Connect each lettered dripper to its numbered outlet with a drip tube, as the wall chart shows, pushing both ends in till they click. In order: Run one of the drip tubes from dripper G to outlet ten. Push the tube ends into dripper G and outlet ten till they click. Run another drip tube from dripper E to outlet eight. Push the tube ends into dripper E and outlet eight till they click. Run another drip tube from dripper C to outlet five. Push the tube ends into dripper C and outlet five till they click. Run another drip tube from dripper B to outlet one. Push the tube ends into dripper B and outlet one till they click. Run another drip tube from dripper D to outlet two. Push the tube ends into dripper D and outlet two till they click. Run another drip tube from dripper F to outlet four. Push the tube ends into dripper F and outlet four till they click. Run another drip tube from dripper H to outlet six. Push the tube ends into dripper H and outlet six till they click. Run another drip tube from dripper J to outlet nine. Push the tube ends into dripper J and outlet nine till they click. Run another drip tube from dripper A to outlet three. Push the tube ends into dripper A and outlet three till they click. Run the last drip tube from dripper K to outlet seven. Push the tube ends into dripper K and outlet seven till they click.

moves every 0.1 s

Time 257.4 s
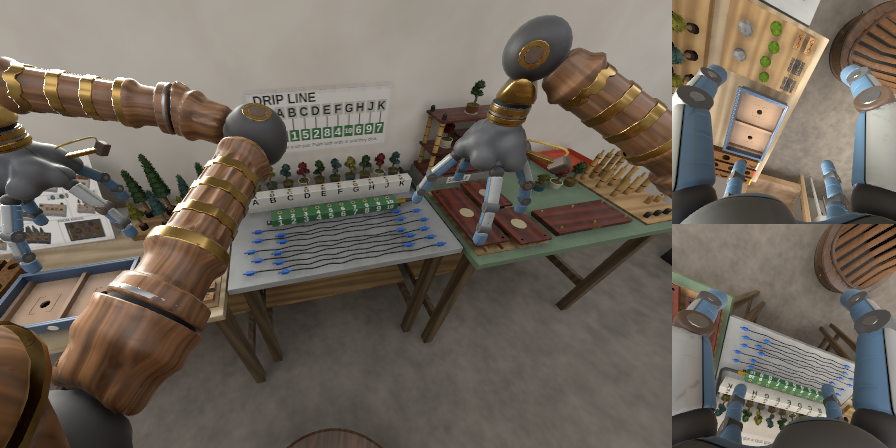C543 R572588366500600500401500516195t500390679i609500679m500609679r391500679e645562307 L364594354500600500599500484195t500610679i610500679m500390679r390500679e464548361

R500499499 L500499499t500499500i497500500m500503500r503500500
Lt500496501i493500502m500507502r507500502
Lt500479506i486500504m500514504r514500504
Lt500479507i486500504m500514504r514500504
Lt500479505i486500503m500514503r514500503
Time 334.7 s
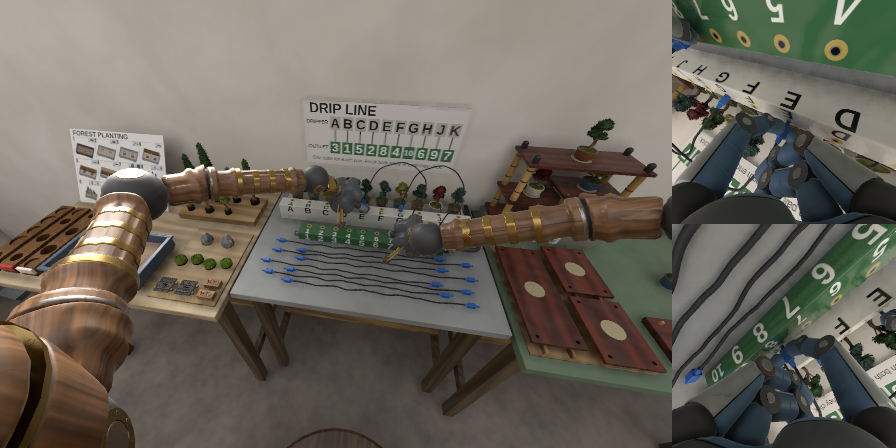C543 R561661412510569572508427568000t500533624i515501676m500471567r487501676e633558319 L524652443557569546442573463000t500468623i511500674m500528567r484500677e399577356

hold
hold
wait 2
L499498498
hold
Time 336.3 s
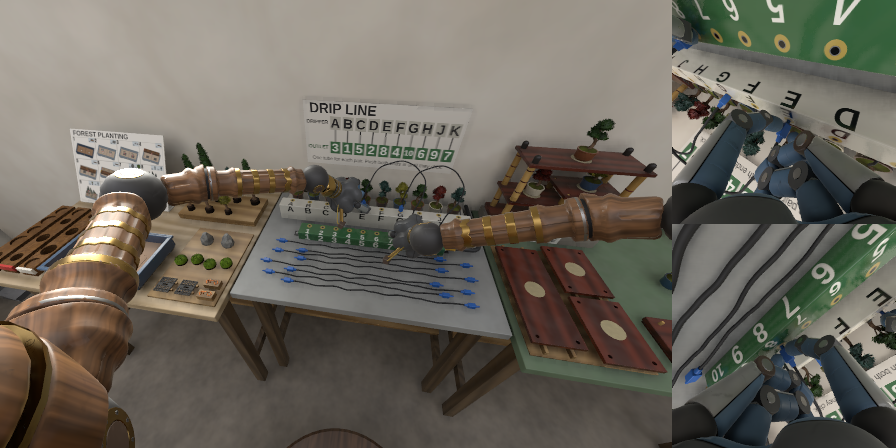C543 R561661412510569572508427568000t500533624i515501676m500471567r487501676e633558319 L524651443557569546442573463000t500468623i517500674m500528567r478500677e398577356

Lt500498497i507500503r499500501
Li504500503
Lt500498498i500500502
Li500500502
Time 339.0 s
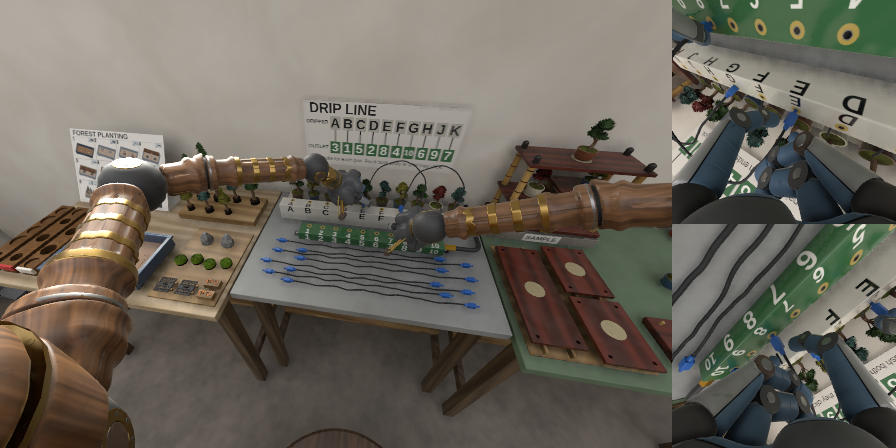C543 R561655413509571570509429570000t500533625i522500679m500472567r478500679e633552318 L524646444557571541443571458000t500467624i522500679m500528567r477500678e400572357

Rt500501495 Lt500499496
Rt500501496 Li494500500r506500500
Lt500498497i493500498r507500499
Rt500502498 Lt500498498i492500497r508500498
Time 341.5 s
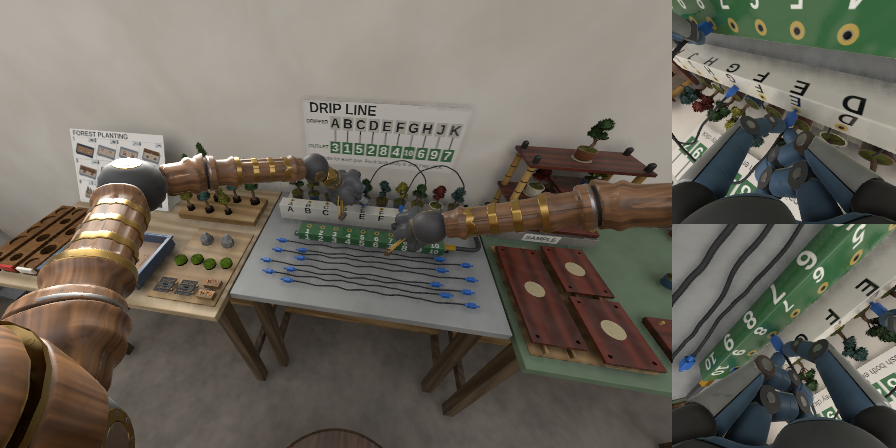C543 R561655413509571570509429570000t500533623i511500677m500472567r489500677e633552318 L524646444557571541443571459000t500467625i510500677m500528567r489500678e400572357

R500500499 L500500499
R499503498 L500504499
R499508498 L499509499
R500511498 L499512499
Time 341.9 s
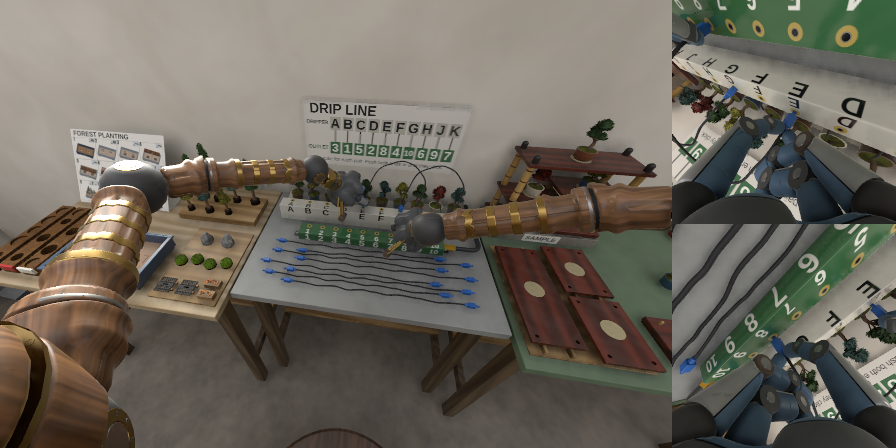C543 R560656413509570571509429570000t500532624i511503677m500472567r489503677e633554319 L524647444558570542443571459000t500467624i510496677m500528567r488496678e400573357

R500513498 L499514499
R500514498t500501495i489495494r510495495 L499516499i489508494
R500514498i488491493r511491494 L500515499i488509493
R500513499r512491493 L500516499i488509493
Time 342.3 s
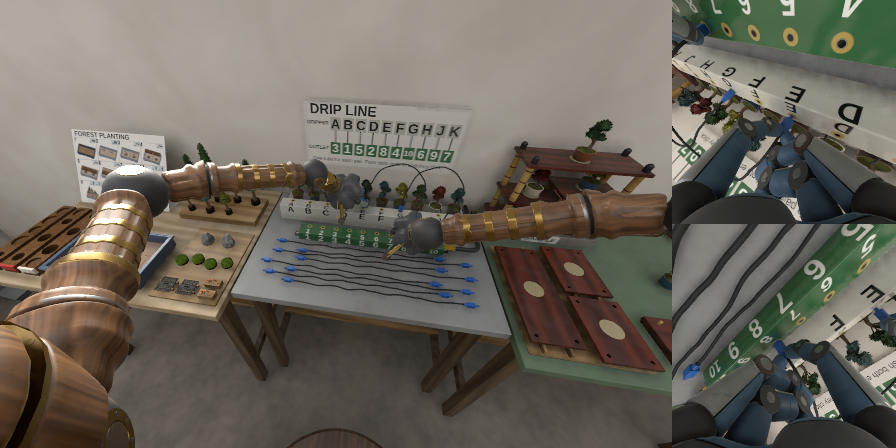C543 R560659413509570571509428569000t500532623i510505677m500472567r489505677e633557320 L524649445558569542444572460000t500468624i509493676m500528567r488492678e400576358

R500514499498500500500t500502497 L499518499498500502500t500499495i488509493
R501514499t500502498i488491493r512491493 Li488509493
Rt500502498i488491493r512491493 Li488509493
hold
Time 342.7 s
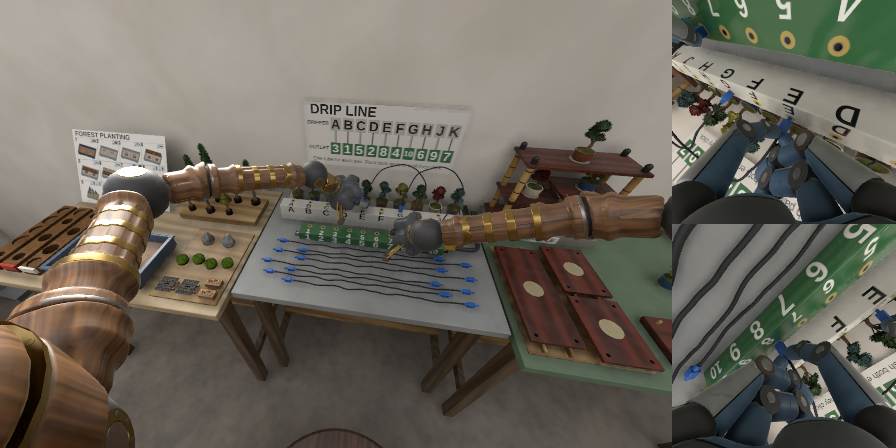C542 R561659414509569571509428569000t500533625i510507676m500472567r488507676e634558321 L524650445558570542443572460000t500468624i509489675m500528567r488489677e400577358

L501515500
hold
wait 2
L499514499496500505500
L497513498494500508500
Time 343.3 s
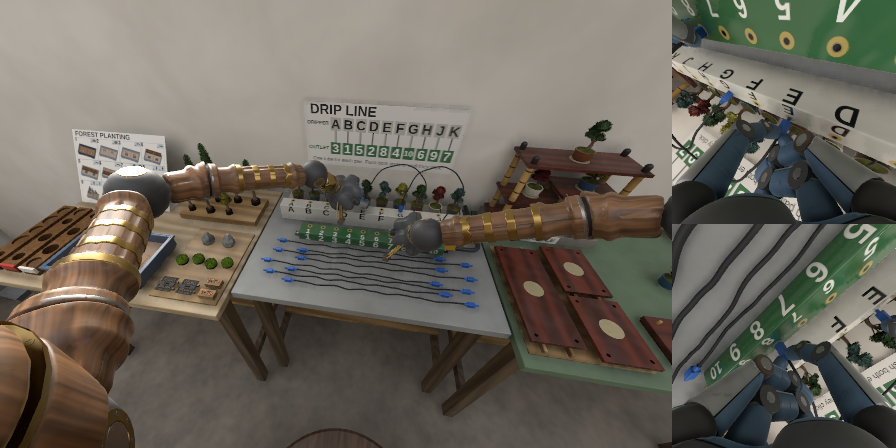C542 R561659414509569571509428569000t500533625i510507676m500472567r488507676e634558321 L524650445557571541442570459000t500468623i509488675m500528567r488488677e401576359

L498514498495500507500
L499515498
hold
hold
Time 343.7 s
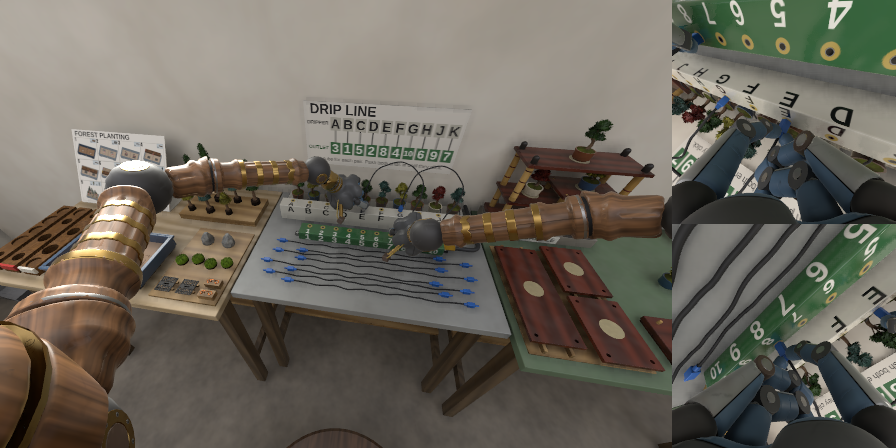C542 R560659413509570571509428569000t500533624i510507676m500472567r488507676e633558321 L523651444554575539439567457000t500468623i509490675m500528567r488490677e402574359

hold
hold
hold
hold
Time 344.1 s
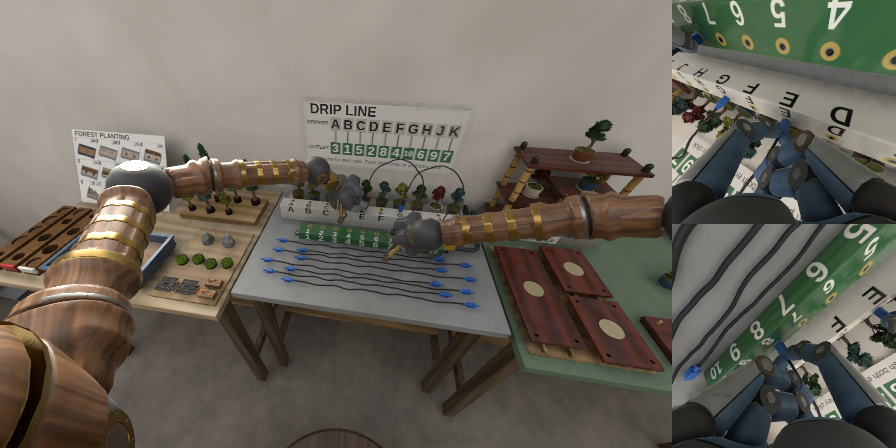C542 R560659413509570571509428569000t500533625i510507676m500472567r488507676e634558321 L523651444554575539439567457000t500468624i509490675m500528567r488490677e402574359

R501504501497500501500 L501506501500499499500
R501498502496500501500 L502500502501499496500
R501499501e496490502 L501500502
R500501500e497494502 L500501501500500499500
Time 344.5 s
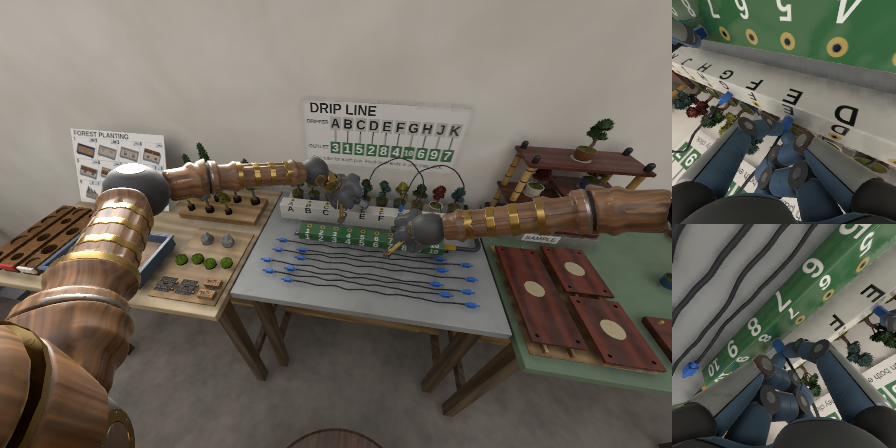C543 R560657413508572569509430571000t500533625i510501676m500472567r488502677e633555319 L524649444556572541442569458000t500468623i509495676m500528567r488495678e400575357

Ri491498496r508497497e498501502 Lt500499495i492509496
Ri491498496r507496498
Ri490497495r507495497 Lt500498496i492509496
R501503499t500501495i489496493r509494496 Lt500498497i491509496
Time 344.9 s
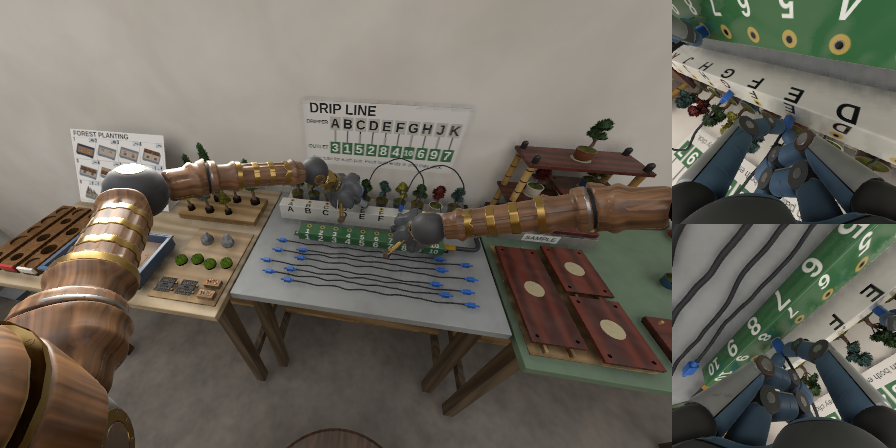C543 R560657413508572569509430571000t500533625i510501677m500472567r488501678e633554319 L524649444557571541442570458000t500468624i510498676m500528567r488497678e400575357

Ri488496493 Lt500498498
Ri488496493 Lt500498497i506505501r494500501
Lt500499495i506504501
hold
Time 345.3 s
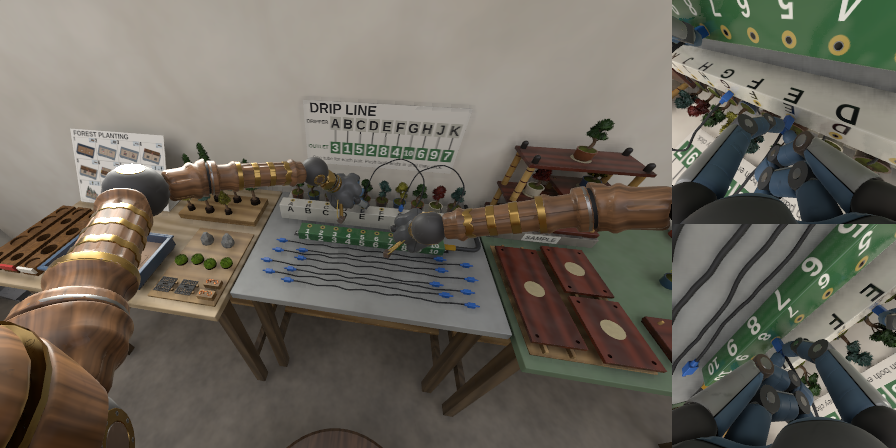C543 R560657413508572569509430571000t500532624i511500677m500472567r488500678e633554319 L523650444557572540442570458000t500468624i514500678m500528567r485497678e400575357

Li506501500r494500500
Lt500498496i506497500r494500500
Lt500498497i506496500r494500500
Lt500498498i505498500r498501500
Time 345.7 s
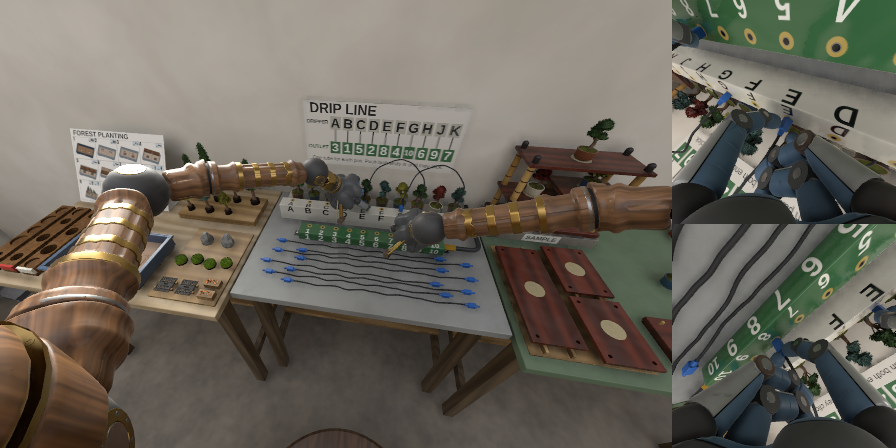C543 R560657413508572569509430571000t500532623i511500677m500472567r488500678e633554319 L523650444557572540442569458000t500468624i521499678m500528567r478497678e400575357

Li502500500r500502500
L500500499i501501501
Li500501501
hold
Lt500499496
Lt500499495
Lt500499496
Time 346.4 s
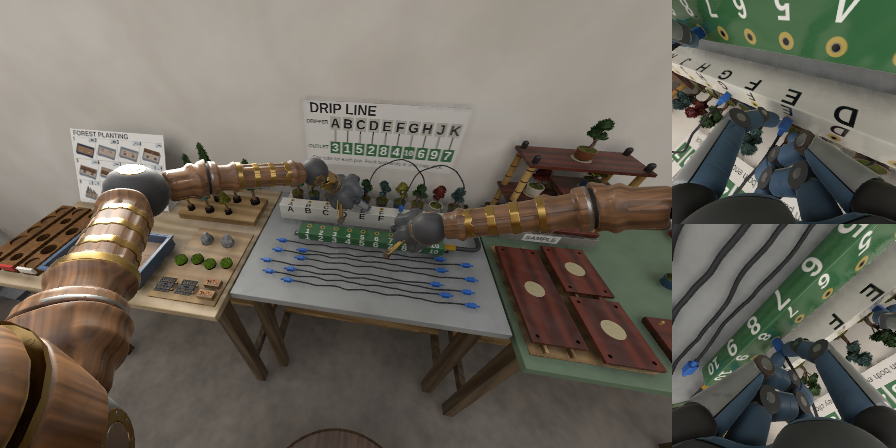C543 R560657413508572569509430571000t500532623i511500677m500472567r488500678e633554319 L523650444556572540442569458000t500468624i523500679m500528567r478499678e400575357

hold
L501500499t500498497
L501501499t500498498
Lt500498497
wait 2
